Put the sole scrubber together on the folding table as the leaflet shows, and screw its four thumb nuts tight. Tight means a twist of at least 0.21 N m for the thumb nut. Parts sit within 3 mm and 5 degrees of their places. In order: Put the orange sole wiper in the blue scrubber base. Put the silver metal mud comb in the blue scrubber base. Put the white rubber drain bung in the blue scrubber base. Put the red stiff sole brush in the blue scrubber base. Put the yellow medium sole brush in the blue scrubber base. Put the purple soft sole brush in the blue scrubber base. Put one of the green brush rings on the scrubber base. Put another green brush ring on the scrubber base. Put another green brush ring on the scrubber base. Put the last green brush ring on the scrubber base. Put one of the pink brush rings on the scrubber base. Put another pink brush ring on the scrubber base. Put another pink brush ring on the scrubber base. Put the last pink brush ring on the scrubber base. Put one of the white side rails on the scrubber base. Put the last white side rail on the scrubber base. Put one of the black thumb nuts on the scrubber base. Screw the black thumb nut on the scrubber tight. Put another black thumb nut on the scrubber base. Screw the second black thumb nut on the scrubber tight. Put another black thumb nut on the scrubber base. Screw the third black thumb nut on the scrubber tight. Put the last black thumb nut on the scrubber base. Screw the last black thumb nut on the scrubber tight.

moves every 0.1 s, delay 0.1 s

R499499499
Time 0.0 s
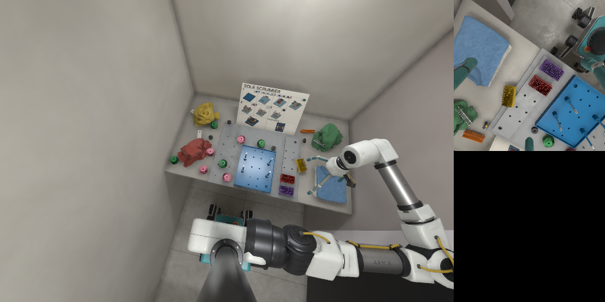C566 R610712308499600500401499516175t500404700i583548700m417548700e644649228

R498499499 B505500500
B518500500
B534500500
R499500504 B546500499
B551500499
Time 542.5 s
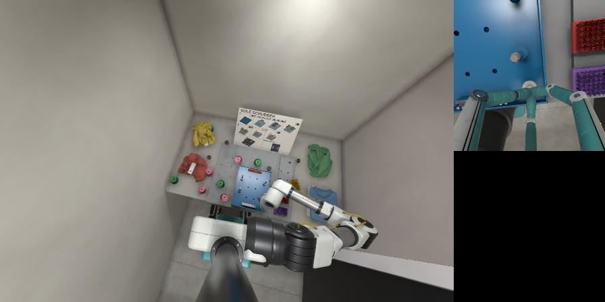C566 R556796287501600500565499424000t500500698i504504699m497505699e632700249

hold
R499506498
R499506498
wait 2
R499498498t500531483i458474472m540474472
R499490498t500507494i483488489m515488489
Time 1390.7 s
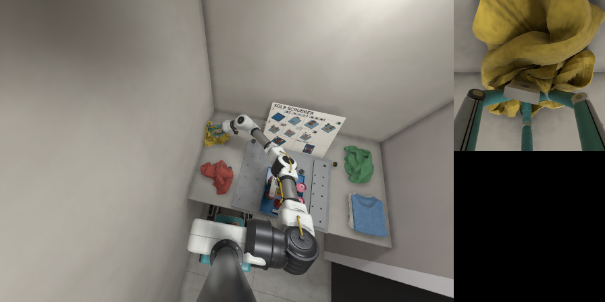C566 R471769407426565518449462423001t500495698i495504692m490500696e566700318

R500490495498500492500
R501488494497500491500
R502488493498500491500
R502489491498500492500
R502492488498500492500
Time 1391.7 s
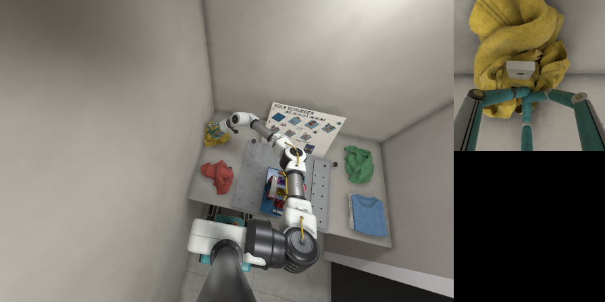C566 R474765399439578514442469424001t500495699i496504693m490500696e573688322

R502497483499500495500
R501498484499500496500
R501499484499500497500
R502500484499500497500
R502500484
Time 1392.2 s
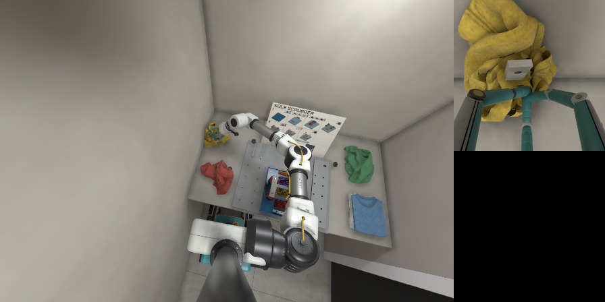C566 R475764393444581513441471425001t500495699i496504693m490500696e577684323

R501499484499499498500
R500500486499500498500
R500500489499500498500
R499500491499500498500
R500500493
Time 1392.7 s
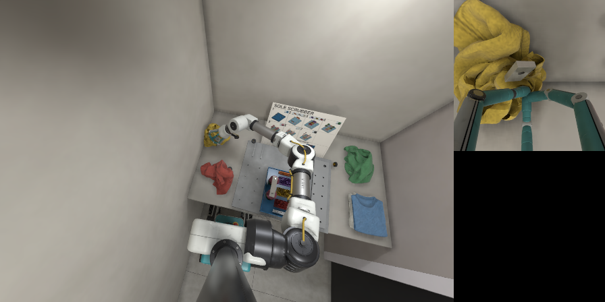C566 R476765388446583512440472425001t500495699i496504693m490500696e580682322

R500499494
hold
hold
hold
hold
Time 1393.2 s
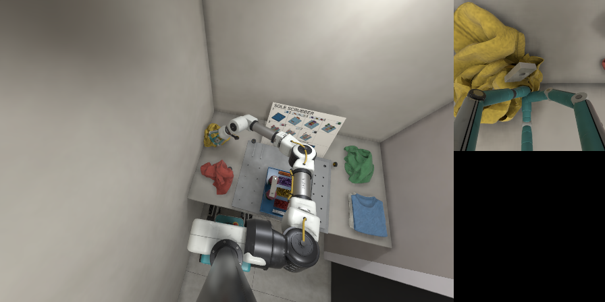C566 R476765386447584512440472425001t500495699i496504693m490500696e581682322

Rt500502500i505497504m512498497
Rt500486500i522507506m485514503
Rt500487500i521506506
Rt500487500i518507504
Rt500494501i513507502
hold
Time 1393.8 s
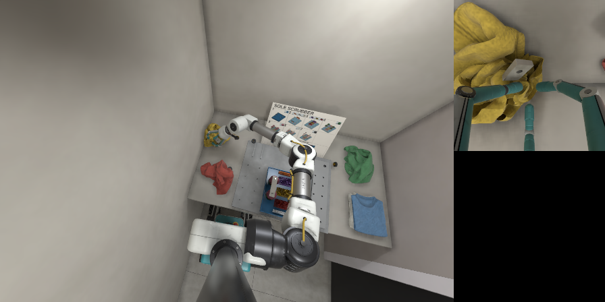C566 R476765386446584512440472425034t500479699i519511699m476514699e581682322

hold
Ri502501500
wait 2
R499496499499501498500
R500491499498503496500
R500485500497504494500
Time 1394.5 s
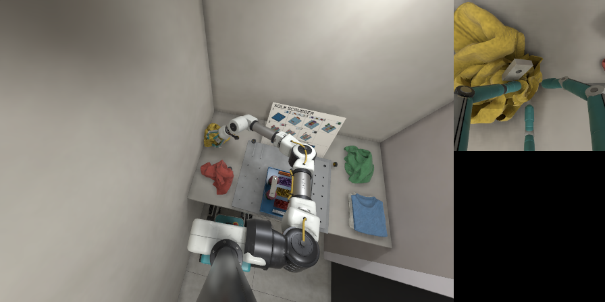C566 R476765386447584512440472425040t500478700i525514700m476514699e581681322

R501481500495506493500
R503478499494508491500
R504478499493510490500
R505481499493512490500
R505487499493513491500
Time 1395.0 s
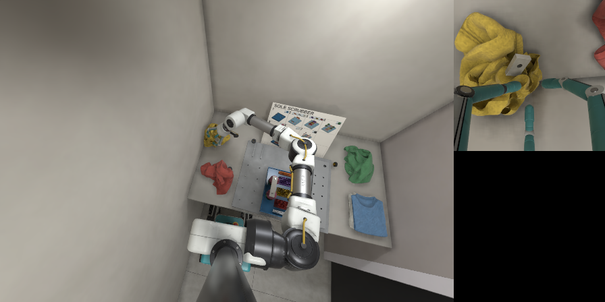C566 R478757386458590510429474434040t500478700i525514700m475514699e577670327

R505491499493515492500
R505493499493515492500
R504494499493515492500
R505495499493515492500
R505495499493516492500
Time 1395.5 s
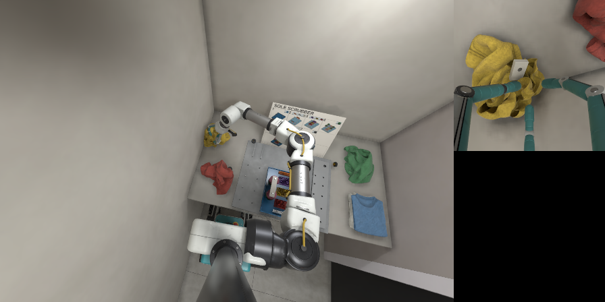C566 R481754386469595509416477451040t500478700i525514700m475514699e573664329

R504494499494515492500
R504495499494514492500
R503495500495513493500
R503495500495511494500
R503496500496509495500
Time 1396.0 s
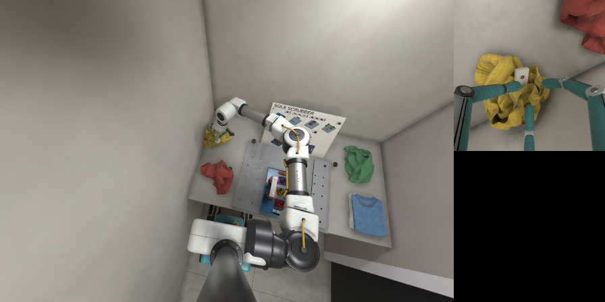C566 R484753385480598505406483471040t500478700i525514700m475514699e567660331

R502497499497507496500
R502498499498506497500
hold
hold
hold
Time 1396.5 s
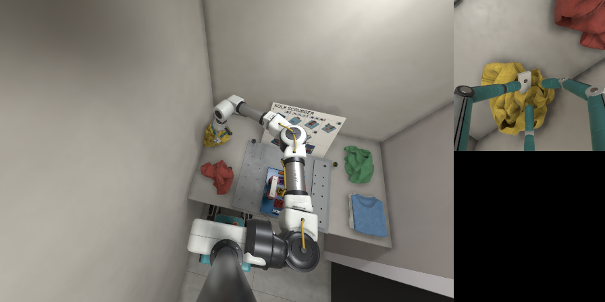C566 R486752385486599503403486482040t500478700i525514700m475514699e564658331

hold
Rt500484500i504502500m496502500
hold
Rt500484500m496502500
Rt500490499
Rt500493500
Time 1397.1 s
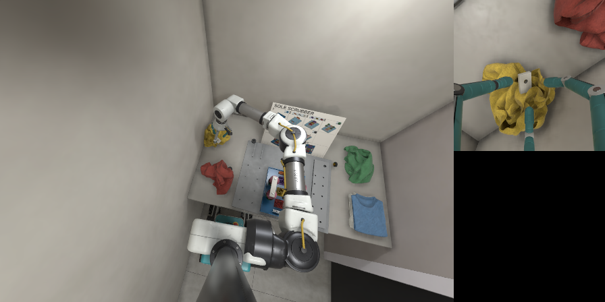C566 R486752385486599503403487482057t500461700i529516700m471516699e564658331

hold
Rt500499500
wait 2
R499499499501497500500
R499499499502493499500
R499499498503488498500
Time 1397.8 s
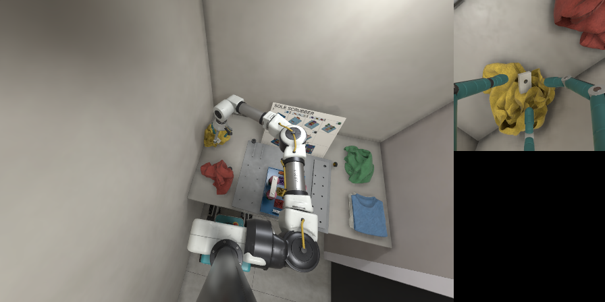C566 R486752385486599503403487480061t500456699i529517700m471517699e564658331

R499499498504485497500
R499499497505482497500
R499498497506480497500
R500499497506478497500
R500499497506477496500
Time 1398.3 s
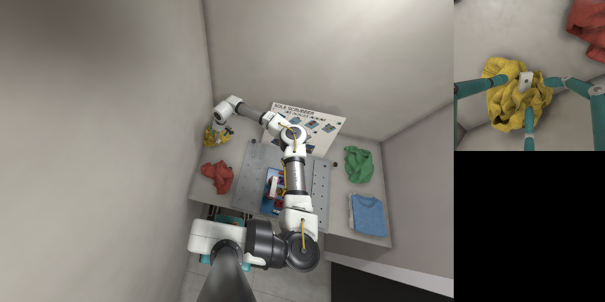C566 R486752385488599506410492458061t500456699i529516700m471517699e565657331

R499500497506477496500
R499499497507478496500
R499499496507478497500
R500499497506478497500
R500499497506477496500
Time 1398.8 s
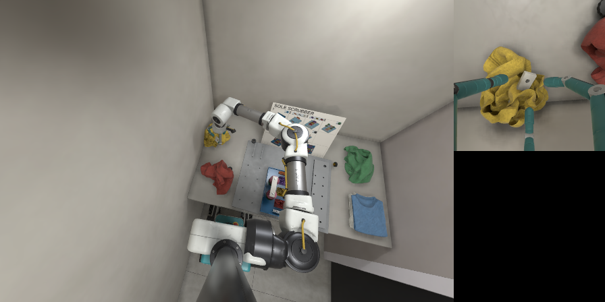C566 R487752385490599512427501432061t500456699i529516700m471517699e566655331

R500499497506477496500
R499499497506478496500
R500499497506478497500
R500499497506478497500
R500499497507477496500
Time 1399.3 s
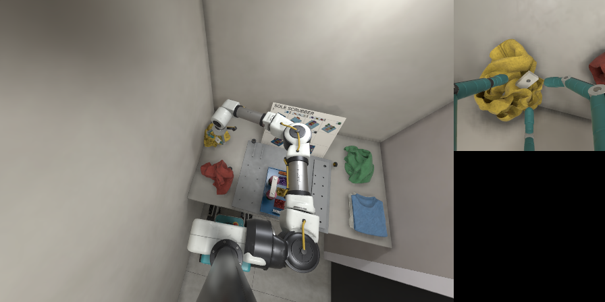C566 R488752385491598517452511413061t500456699i529516700m471517699e568654331

R499499497507477496500
R499500497507478496500
R498501497507479495500
R498502497508479493500e497492501
R497503496509480491500
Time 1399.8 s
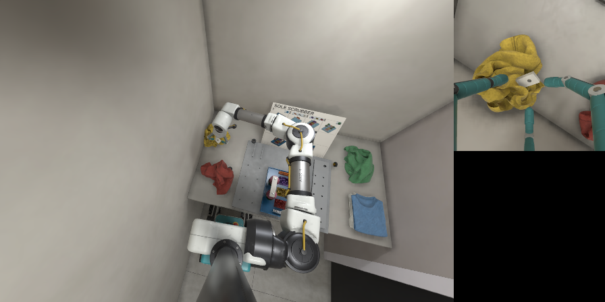C566 R488752385490597523479520404061t500456699i529516700m471517699e570653331

R496504496509480490500
R496504496509481490500
R496505496509481490500
R496505495510481490500
R496505496510481490500
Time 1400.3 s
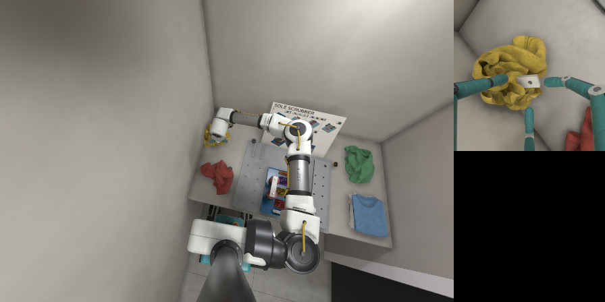C566 R487753384495594532509533406061t500456699i529516700m471517699e566648331

R496505496510481490500
R496506496510481490500
R496506497510481490500
R497505497510481490500
R497505497510481490500
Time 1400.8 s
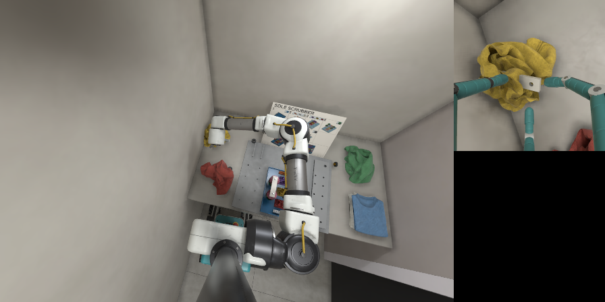C566 R486755385497589545541542419061t500456699i529516700m471517699e561644332

R498505496510481490500e489492500
R498505496510481490500
R498506496509481490500
R497508499509482490500
R497512502509484491500
